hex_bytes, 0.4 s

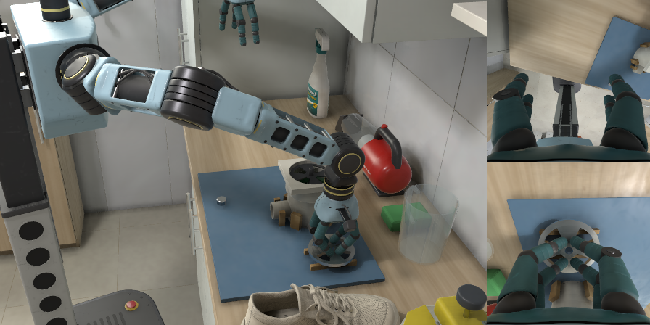R 185 737 862, 0 100 0, -99 0 -16, 3, tips 18 -9 129, 19 10 130, -19 10 129, -19 -9 129. L -14 444 1361, 0 100 0, 43 0 -90, 112, tips 19 66 131, 19 -66 131, -19 -66 131, -19 66 131. Camera 790, 0 53 85, 100 0 0

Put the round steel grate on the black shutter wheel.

6D88143AC7F880A7FFFFF8008008008008008008008008008008008007F77FA7FB800800800000800800800800800800800800800800800800
